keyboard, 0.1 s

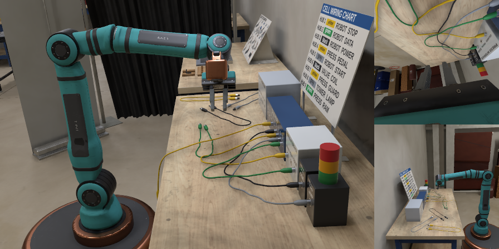R 68 426 1207, -10 72 -69, 99 0 -14, 29. Base. Camera 608, -3 37 93, 100 8 0

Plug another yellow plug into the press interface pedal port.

> a10 f5 w3 e3 z2
